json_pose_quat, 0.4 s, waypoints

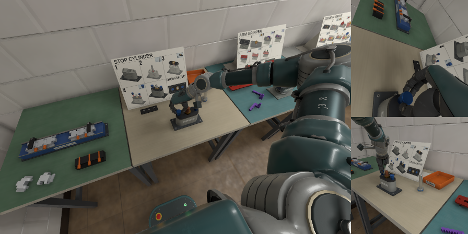R 511 -189 122, 0 -1 -100, 51 86 -1, 18, tips 16 29 124, 24 62 125, 6 62 125, -10 43 56, -22 41 51. Base. Head -20 55. Camera 119 -29 673, 54 -19 -82, -34 -94 0
{"arm": {"position": [0.511, -0.189, 0.122], "rotation": [0.002, 0.266, 0.964, -0.006], "gripper": 0.018, "thumb": [0.016, 0.029, 0.124], "index": [0.024, 0.062, 0.125], "middle": [0.006, 0.062, 0.125], "ring": [-0.010, 0.043, 0.056], "little": [-0.022, 0.041, 0.051]}, "base": [0.000, 0.000, 0.000], "head": [-0.350, 0.958]}

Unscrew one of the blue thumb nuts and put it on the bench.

{"arm": {"position": [0.512, -0.191, 0.122], "rotation": [-0.002, -0.065, 0.998, 0.001], "gripper": 0.004, "thumb": [0.012, 0.044, 0.119], "index": [0.022, 0.054, 0.123], "middle": [0.006, 0.054, 0.122], "ring": [-0.010, 0.041, 0.057], "little": [-0.021, 0.041, 0.051]}, "base": [0.000, -0.001, 0.000]}
